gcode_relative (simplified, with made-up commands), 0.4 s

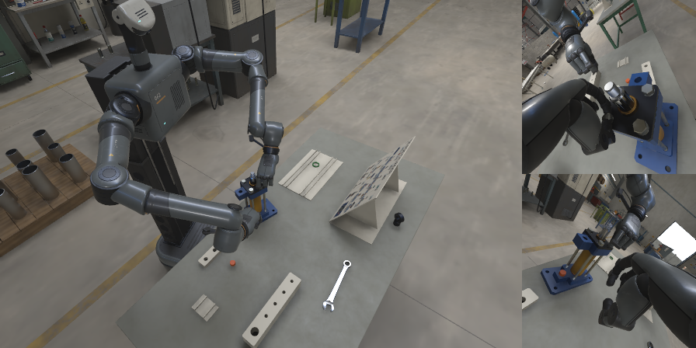R 549 -295 973, 2 28 -96, 11 95 28, 11, tips 17 27 107, 26 66 109, 6 44 75, -13 40 66. L 537 -99 981, -2 -4 -100, -10 99 -4, 0, tips 16 -37 105, 25 -57 106, 6 -45 64, -14 -43 56. Base. Camera 827 -845 1839, -26 66 -70, 95 32 -6

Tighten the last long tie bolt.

T1 G91 G1 X0.0 Y0.0 Z0.0 A0.0 B0.0 C0.0 S11.1
T2 G91 G1 X0.7 Y0.1 Z-0.9 A0.3 B0.1 C-2.0 S0.6
